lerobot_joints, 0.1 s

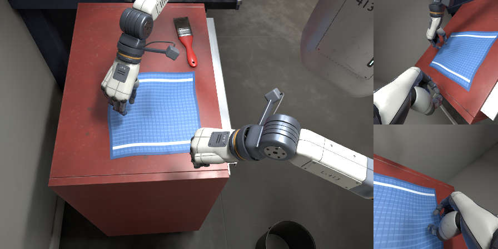R joints 15 77 -30 96 79 -39 -8, 442 -368 51, 2 -3 -100, 95 31 1, 13, tips 15 27 125, 15 66 125, 6 44 74, -10 40 66, -21 39 59. L joints 68 15 -76 90 66 -61 4, 434 -106 112, 0 0 -100, -38 93 0, 0, tips 16 -37 122, 17 -55 122, 6 -43 71, -10 -40 63, -21 -39 57. Torso joints 745. Camera 684 1 721, -40 -28 -87, -66 75 6
{"right_j1.pos": 14.6, "right_j2.pos": 76.9, "right_j3.pos": -30.4, "right_j4.pos": 95.8, "right_j5.pos": 78.6, "right_j6.pos": -39.1, "right_j7.pos": -8.0, "right_grip.pos": 13, "right_thumb_x.pos": 14.9, "right_thumb_y.pos": 27.0, "right_thumb_z.pos": 124.5, "right_index_x.pos": 15.2, "right_index_y.pos": 66.0, "right_index_z.pos": 125.0, "right_middle_x.pos": 5.8, "right_middle_y.pos": 43.9, "right_middle_z.pos": 74.2, "right_ring_x.pos": -10.1, "right_ring_y.pos": 40.1, "right_ring_z.pos": 65.9, "right_little_x.pos": -21.3, "right_little_y.pos": 39.1, "right_little_z.pos": 59.5, "left_j1.pos": 67.6, "left_j2.pos": 14.7, "left_j3.pos": -75.7, "left_j4.pos": 90.3, "left_j5.pos": 65.7, "left_j6.pos": -61.0, "left_j7.pos": 3.9, "left_grip.pos": 0, "left_thumb_x.pos": 16.1, "left_thumb_y.pos": -36.9, "left_thumb_z.pos": 121.5, "left_index_x.pos": 17.2, "left_index_y.pos": -54.9, "left_index_z.pos": 122.3, "left_middle_x.pos": 6.5, "left_middle_y.pos": -43.4, "left_middle_z.pos": 71.2, "left_ring_x.pos": -9.6, "left_ring_y.pos": -40.1, "left_ring_z.pos": 63.2, "left_little_x.pos": -20.8, "left_little_y.pos": -39.2, "left_little_z.pos": 56.7, "t1.pos": 745.3}

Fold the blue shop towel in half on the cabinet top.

{"right_j1.pos": 21.7, "right_j2.pos": 69.5, "right_j3.pos": -31.0, "right_j4.pos": 89.8, "right_j5.pos": 80.1, "right_j6.pos": -45.8, "right_j7.pos": -19.0, "right_grip.pos": 14, "right_thumb_x.pos": 14.4, "right_thumb_y.pos": 27.3, "right_thumb_z.pos": 124.1, "right_index_x.pos": 14.8, "right_index_y.pos": 66.4, "right_index_z.pos": 125.0, "right_middle_x.pos": 5.7, "right_middle_y.pos": 43.8, "right_middle_z.pos": 74.3, "right_ring_x.pos": -10.4, "right_ring_y.pos": 40.0, "right_ring_z.pos": 66.4, "right_little_x.pos": -21.0, "right_little_y.pos": 39.1, "right_little_z.pos": 59.3, "left_j1.pos": 66.8, "left_j2.pos": 13.0, "left_j3.pos": -76.2, "left_j4.pos": 87.6, "left_j5.pos": 71.4, "left_j6.pos": -60.0, "left_j7.pos": -7.9, "left_grip.pos": 13, "left_thumb_x.pos": 14.9, "left_thumb_y.pos": -26.7, "left_thumb_z.pos": 124.0, "left_index_x.pos": 15.4, "left_index_y.pos": -66.5, "left_index_z.pos": 125.5, "left_middle_x.pos": 6.5, "left_middle_y.pos": -43.5, "left_middle_z.pos": 73.0, "left_ring_x.pos": -9.7, "left_ring_y.pos": -40.0, "left_ring_z.pos": 65.7, "left_little_x.pos": -21.1, "left_little_y.pos": -39.6, "left_little_z.pos": 58.7, "t1.pos": 745.3}
